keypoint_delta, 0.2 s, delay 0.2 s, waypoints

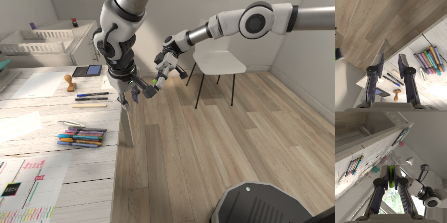R -26 335 513, -25 31 -92, 60 -69 -40, 9. L -110 336 416, -1 97 24, -67 17 -72, 30. Camera 1234, 2 67 74, 100 -2 0

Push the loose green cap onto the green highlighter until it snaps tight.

R489496501483494505461502511 L465528493502500465478508483
